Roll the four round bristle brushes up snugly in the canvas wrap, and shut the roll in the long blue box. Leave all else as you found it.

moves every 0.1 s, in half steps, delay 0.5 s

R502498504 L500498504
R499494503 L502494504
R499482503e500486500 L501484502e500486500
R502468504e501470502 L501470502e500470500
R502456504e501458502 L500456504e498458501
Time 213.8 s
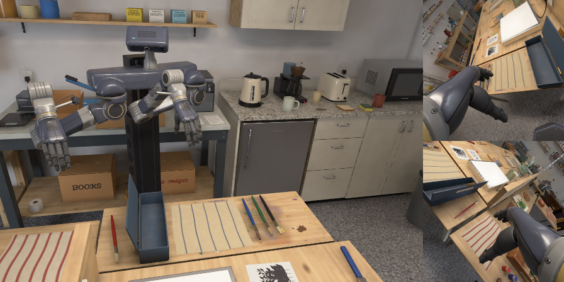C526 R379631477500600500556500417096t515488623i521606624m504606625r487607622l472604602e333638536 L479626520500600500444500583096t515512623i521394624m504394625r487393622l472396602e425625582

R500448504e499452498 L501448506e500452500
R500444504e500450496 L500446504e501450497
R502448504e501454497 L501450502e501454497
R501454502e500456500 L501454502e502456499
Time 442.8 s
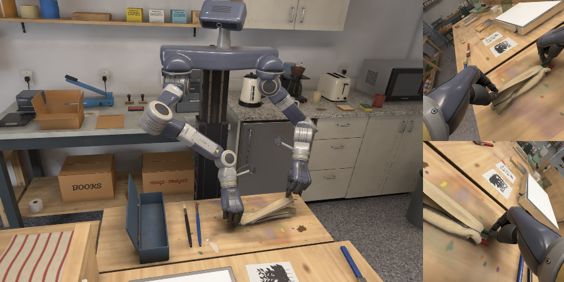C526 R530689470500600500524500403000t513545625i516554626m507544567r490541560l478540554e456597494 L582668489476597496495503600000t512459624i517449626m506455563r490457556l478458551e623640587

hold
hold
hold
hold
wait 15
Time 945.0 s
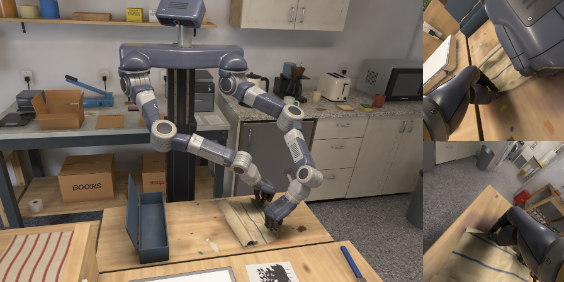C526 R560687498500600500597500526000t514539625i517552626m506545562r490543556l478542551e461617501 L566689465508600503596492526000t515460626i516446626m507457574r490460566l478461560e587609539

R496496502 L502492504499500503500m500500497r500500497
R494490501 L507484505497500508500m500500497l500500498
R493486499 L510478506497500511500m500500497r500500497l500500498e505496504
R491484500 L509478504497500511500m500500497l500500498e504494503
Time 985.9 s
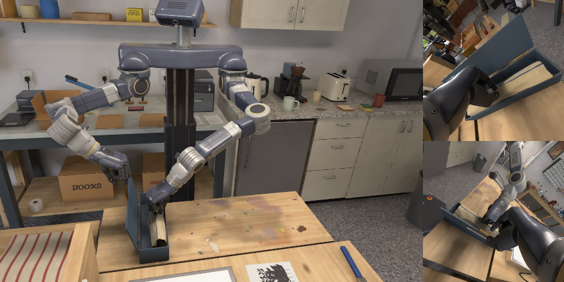C526 R432638457509600502598491520005t515532624i515561626m506544574r490540566l479539560e368602514 L461673462499600500597500524000t516459623i517444624m507455563r490457556l478459551e548599508

hold
hold
L499504503499500503500
L496510502497500508500
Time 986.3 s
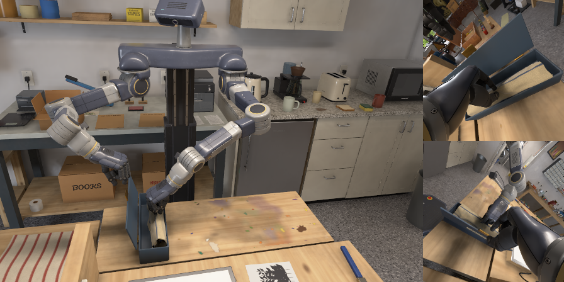C526 R432638457509600502598491520005t515532624i515561626m506544574r490540566l479539560e368602514 L461673462499600500597500524000t516459623i517444624m507455563r490457556l478459551e548599508

L494512501497500511500
L489512501498500513500
L486510499498500513500
L486510499496500514500
L484508499497500515500
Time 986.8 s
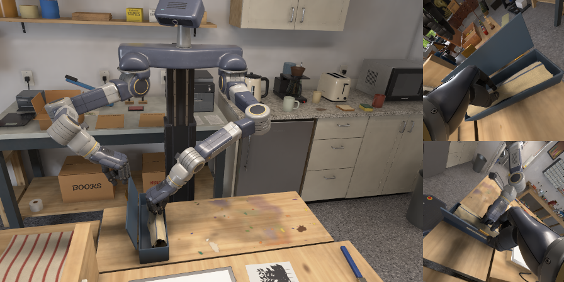C526 R432638457509600502598491520005t515532624i515561626m506544574r490540566l479539560e368602514 L460674462497600500597503524000t516459623i517444624m507455563r490457556l478459551e548601509

L487508500497500515500
L488506499496500514500
L488506499496498514500
L489506501496498514500
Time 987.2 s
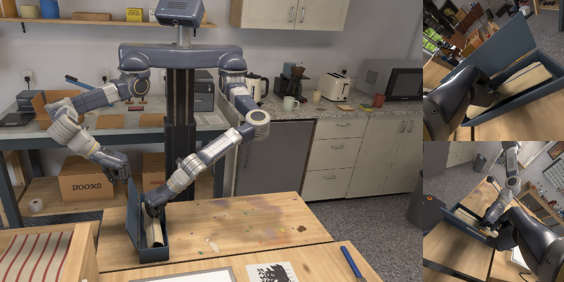C526 R432638457509600502598491520005t515532624i515561626m506544574r490540566l479539560e368602514 L457676461489599498597511523000t516459623i517444624m507455563r490457556l478459551e548606510

L492510502498500513500
L498510501
L502510504500500500500
hold
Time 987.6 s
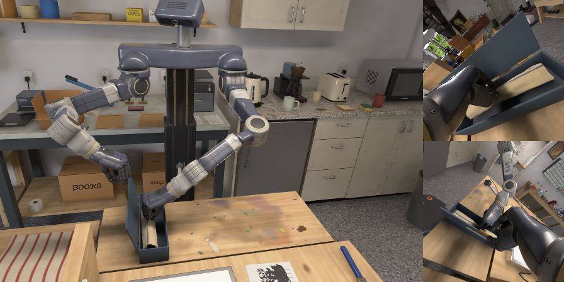C526 R432638457509600502598491520005t515532624i515561626m506544574r490540566l479539560e368602514 L453678461477597495594524523000t516459623i517444624m507455563r490457556l478459551e548615514

L502500504
hold
hold
L502504504e495496496
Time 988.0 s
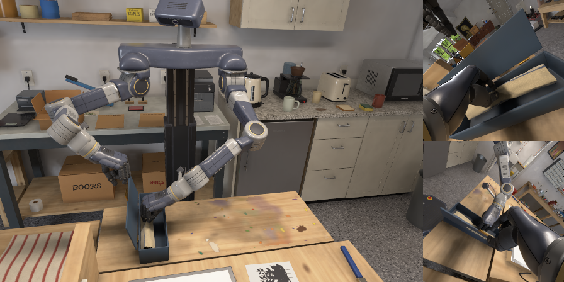C526 R432638457509600502598491520005t515532624i515561626m506544574r490540566l479539560e368602514 L452681460472596494593528523000t516459623i517444624m507455563r490457556l478459551e547620516

L502508504e494500497
L504508503
L504508503
L504506503
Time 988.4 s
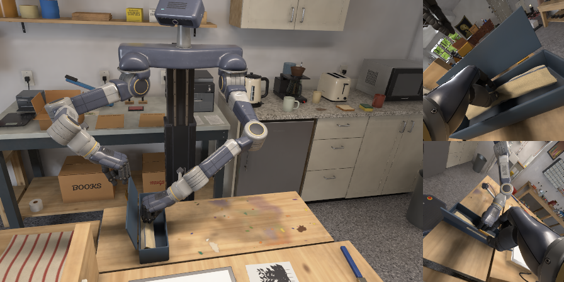C526 R432638457509600502598491520005t515532624i515561626m506544574r490540566l479539560e368602514 L452681460473596494593528523000t516459623i517444624m507455563r490457556l478459551e547620516

L505504504
hold
hold
hold
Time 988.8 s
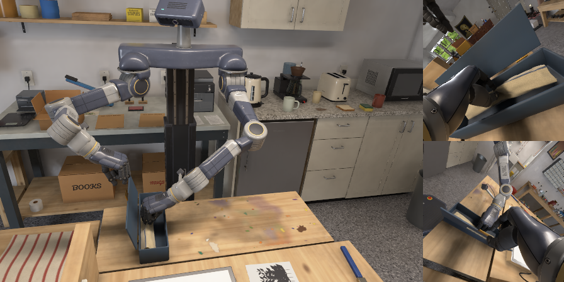C526 R432638457509600502598491520005t515532624i515561626m506544574r490540566l479539560e368602514 L452683460473596494593528523000t516459623i517444624m507455563r490457556l478459551e547620516

Lt501489496i501512496m500500501r500500501
Lt500497498i500505498m500501505r500500503l500501501
Lt500506501i499498501m500501510r500502508l501502505
Lt500509501i499495501m500500507r500501506l501502508
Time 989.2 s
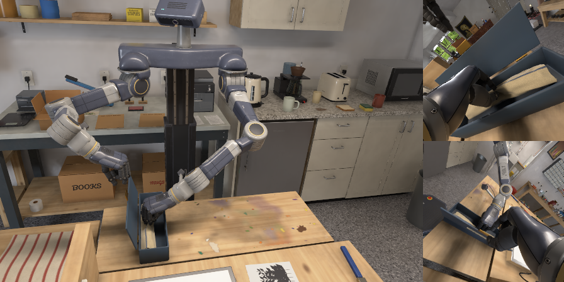C526 R432638457509600502598491520005t515532624i515561626m506544574r490540566l479539560e368602514 L453683460472596494593528523000t516459623i517444624m507455563r490457556l478459551e547620516

Lt500509501i499494501m500500503
Lt500505501i499495501m500500502r500500502
Li500497500r500500502
Li500498500l500500501
L502494504t500499500m499500502r500500502
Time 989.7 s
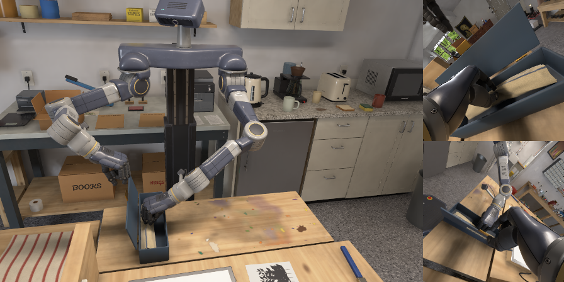C526 R432638457509600502598491520005t515532624i515561626m506544574r490540566l479539560e368602514 L453683461472596494593528523000t515460623i516444624m507457567r490458559l478460552e547620516

L504486503r500501501
L505478502501500497500i500501500r500501501
L505474502i500502500
L505470504500502496500
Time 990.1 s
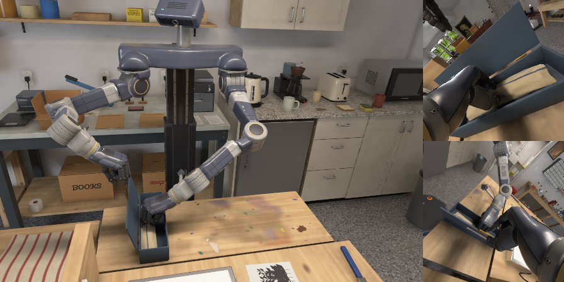C526 R432638457509600502598491520005t515532624i515561626m506544574r490540566l479539560e368602514 L453684461473596494593528523007t515468624i515437626m507457572r490459564l479461559e547621516

L505466504500504496500
L512456505500504496500
L523442508501504493500e523450488
L541436510502504490500t500503500i499497500e533440489
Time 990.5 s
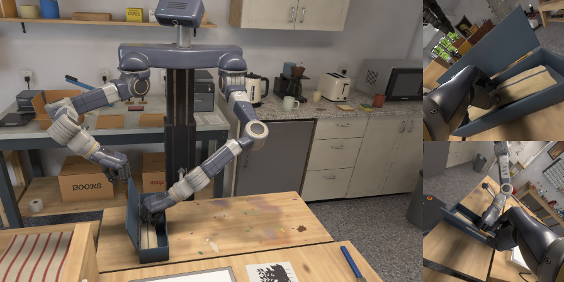C526 R432638457509600502598491520005t515532624i515561626m506544574r490540566l479539560e368602514 L453681461473596495593527523006t515468624i515437626m506457574r490459566l479461560e548619516

L558436515502502490500e546446501
L576446519503500492500t500505500i499495500e560456516
L591456522503500492500e565464525
L598468523503500492500t500505500i500495500e568470534
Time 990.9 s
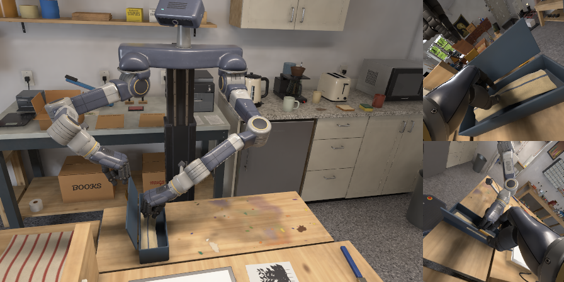C526 R432638457509600502598491520005t515532624i515561626m506544574r490540566l479539560e368602514 L454674461476597495595524521005t515468624i516438626m506457574r490460566l479461560e551613514

L601480524502500490500e563478539
L577488518503502492500e543488530
L537494510e519496515
hold
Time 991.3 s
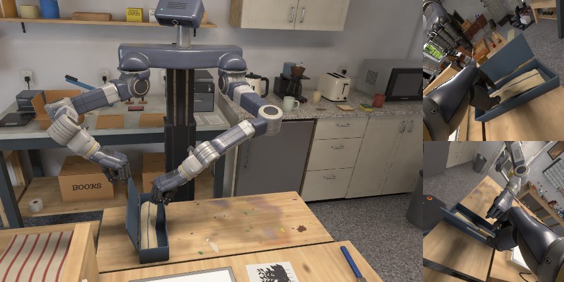C526 R432638457509600502598491520005t515532624i515561626m506544574r490540566l479539560e368602514 L467661463483598496596517520009t515471624i515436626m506456575r490460566l479461560e562601514

hold
hold
hold
R506512503 L534496514t500501500i500499500
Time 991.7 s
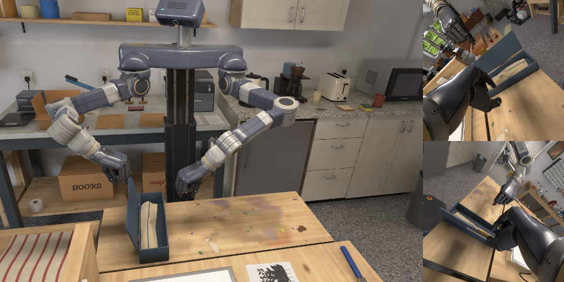C526 R432638457509600502598491520005t515532624i515561626m506544574r490540566l479539560e368602514 L488656468489599498597511520016t515475624i515432626m506456574r490460566l479461560e576596522

R510526506 L568492523499500498500
R513532507 L581492525e547494546
R512532505 L579492526501500497500t500501500i499499500
R509534504 L579492526
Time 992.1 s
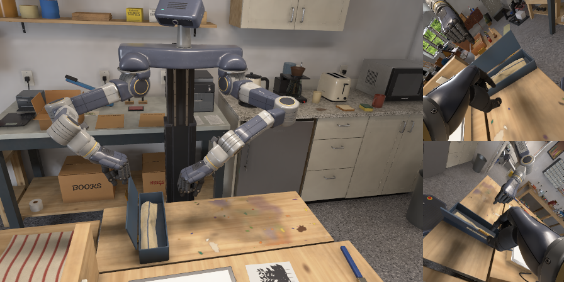C526 R432639456509600502598491520005t515532624i515561626m506544574r490540566l479539560e368602514 L487656468490599498597510520016t515475624i515431626m506456574r490460566l479461560e576596522

R511532503499500503500 L578492524501500497500i500498500
R523516506497500511500 L578492524t500501500i500499500e531496547
R540498511495500521500 L578492527503500496500i500499500e528492544
R553494515494500528500e517460464 L579492526e527492547
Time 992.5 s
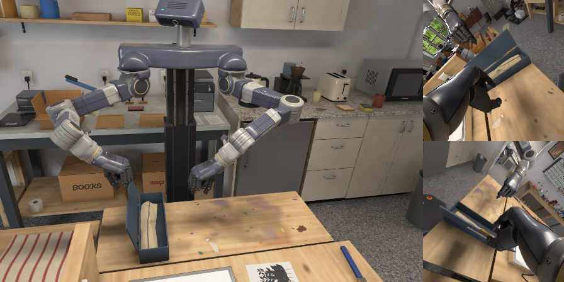C526 R433643457509600502598491520005t515532624i515561626m506544574r490540566l479539560e368605514 L499655471490600498597510520017t515476624i515431626m506456574r490460566l479461560e583595529

R563498517493500533500e529454453 L579492526t501501500i500499500e524496546
R565506516492500536500t500501500e542456446 L578490524501500497500e520498546
R565512516492500536500e555462442 L573492523e515496542
R562520515490500537500e565464443 L544496515t500501500
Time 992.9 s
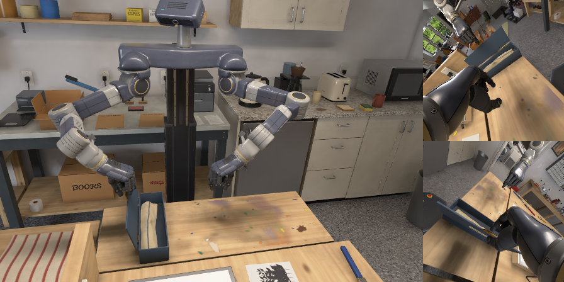C526 R437649458503600501598497520005t515532624i515561626m506544574r490540566l479539560e370606512 L518653477492600498598508520019t515477624i515429626m506456574r490460566l479461560e594594544

R560528516490500537500e578470443
R555536514492500536500e589476446
R549542512493500538500e593482453
R542546512493500538500
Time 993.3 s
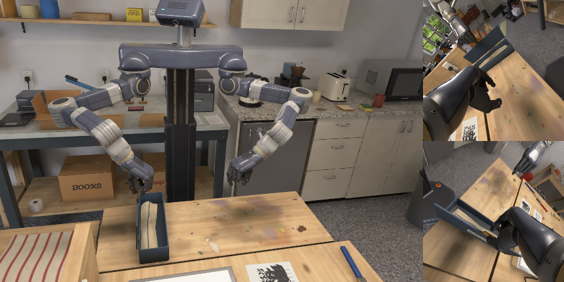C526 R448650460481598496596519520005t515532624i515561626m506544574r490540566l479539560e376598504 L533652481494600499598506521020t515477624i515429626m506456574r490460566l479461560e598594552

R540550511492500536500 L499498503
R531552511491500534500
R523552508492500531500
R514546506493500529500
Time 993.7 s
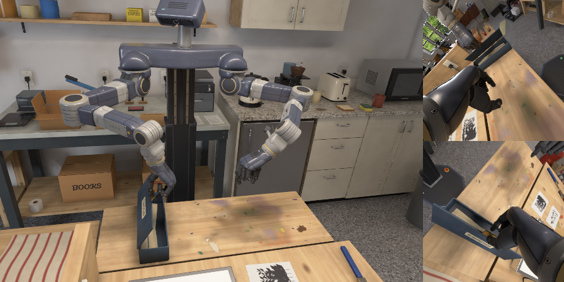C526 R460656462454589491587547518005t515532624i515561626m506544574r490540566l479539560e392591492 L539651483494600499598506521021t515478624i515428626m506456574r490460566l479461560e599593556

R509540504494498523500e570516499
R504532503496498518500e551512502
R501524502496500514500
R499514503497500508500
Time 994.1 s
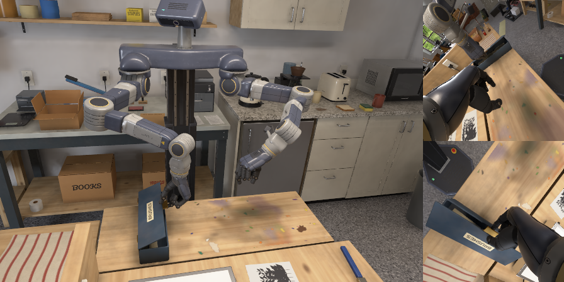C526 R468667464429569486568572514005t515533624i515561626m506544574r490540566l479539560e418593484 L539651483494600499598506521021t515478624i515428626m506456574r490460566l479461560e599593556

hold
hold
hold
hold
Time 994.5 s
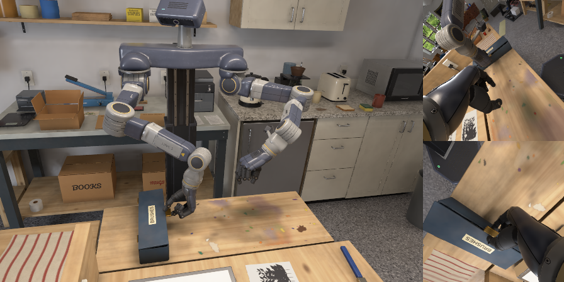C526 R470674464419557483556582512005t515533624i515561626m506544574r490540566l479539560e428595484 L539651483494600499598506521021t515478624i515428626m506456574r490460566l479461560e599593556

R496498502 L496498502
R496500502 L496498500
hold
L496498502
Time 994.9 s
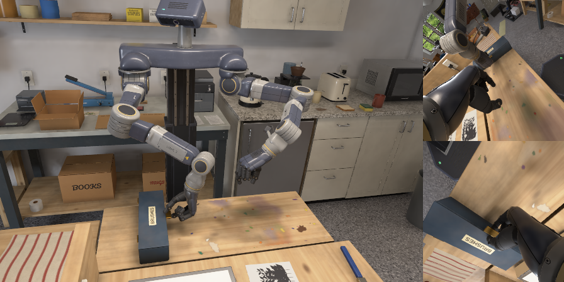C526 R470676465417553483552585511005t515533624i515561626m506544574r490540566l479539560e431596485 L539651483494600499598506521021t515478624i515428626m506456574r490460566l479461560e599593556

hold
hold
R520498508
R540492511500500496500t500497500i500503499
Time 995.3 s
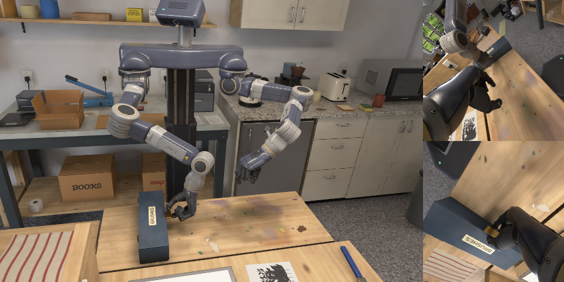C526 R470676464417554483553584511005t515533624i515561626m506544574r490540566l479539560e430597485 L539651483494600499598506521021t515478624i515428626m506456574r490460566l479461560e599593555

R537470510503500485500
R523446506506500472500t500497500e462472493
R509434504508500464500t500496500i500504500
R500432504507500462500t500495500i499505500
R499432503507500462500t500495500i499505500
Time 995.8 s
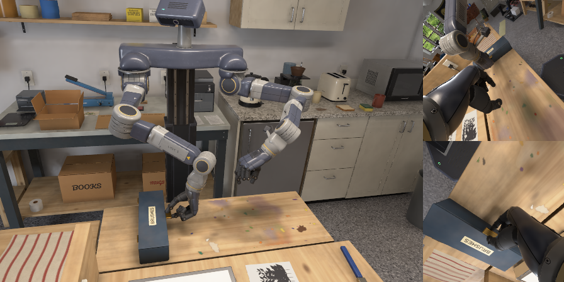C526 R475676466418555483554584511005t515532624i515561626m506544574r490540566l479539560e434597485 L539651483494600499598506521021t515478624i515428626m506456574r490460566l479461560e599593555

R501432502508500464500t500496500i499504500e431488507
R503434501508500464500t500496500i500504500e441490508
R501438502507500467500e445496511
R499462503505500479500
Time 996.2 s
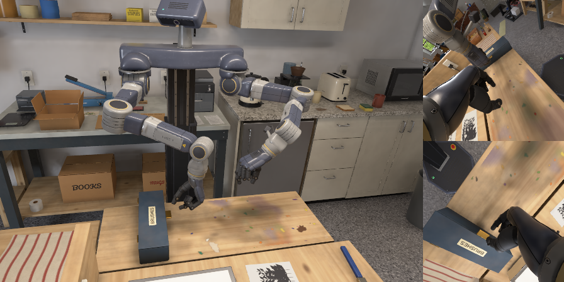C526 R479665466431571485570570514011t515528624i516565625m506544574r490540566l479539560e426592484 L539651483494600499598506521021t515478624i515428626m506456574r490460566l479461560e599593555

hold
hold
hold
hold
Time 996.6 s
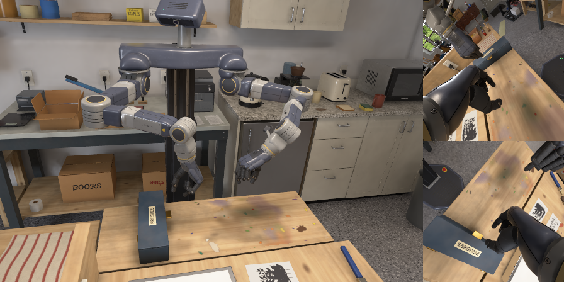C526 R480650467456589490587545518019t515523624i515571625m506544574r490540566l479539560e407589486 L539651483494600499598506521021t515478624i515428626m506456574r490460566l479461560e599593555

hold
hold
R497500504
hold
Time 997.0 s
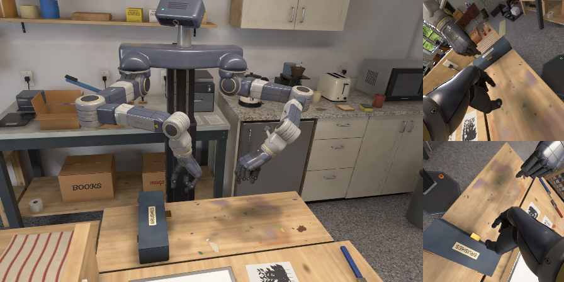C526 R481649467459591491589542519020t515522624i515571625m506544574r490540566l479539560e406590486 L539651483494600499598506521021t515478624i515428626m506456574r490460566l479461560e599593555

hold
hold
R499498503
hold
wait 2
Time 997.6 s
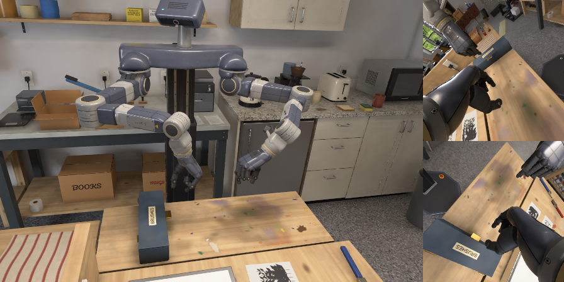C526 R480649467459591491589542518020t515522624i515571625m506544574r490540566l479539560e406590486 L539651483494600499598506521021t515478624i515428626m506456574r490460566l479461560e599593555

hold
hold
hold
hold
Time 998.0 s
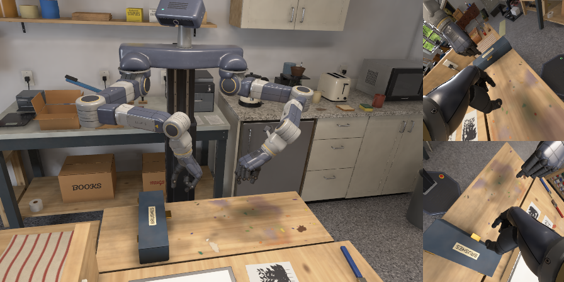C526 R481649467459591491589542518020t515522624i515571625m506544574r490540566l479539560e406590486 L539651483494600499598506521021t515478624i515428626m506456574r490460566l479461560e599593555

hold
hold
hold
hold
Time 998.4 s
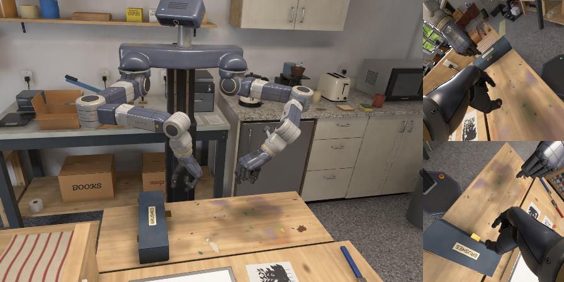C526 R481649467459591491589542519020t515522624i515571625m506544574r490540566l479539560e406590486 L539651483494600499598506521021t515478624i515428626m506456574r490460566l479461560e599593555

done
